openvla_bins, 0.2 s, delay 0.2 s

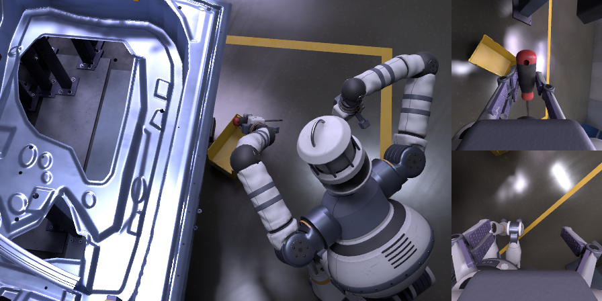R 378 -78 1771, 5 41 91, 79 -57 21, 120. L 78 -108 2055, -24 -26 93, 6 -97 -25, 31. Camera 2283, -5 -40 -91

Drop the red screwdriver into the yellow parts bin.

129 134 140 128 128 128 255 129 133 140 128 128 128 0
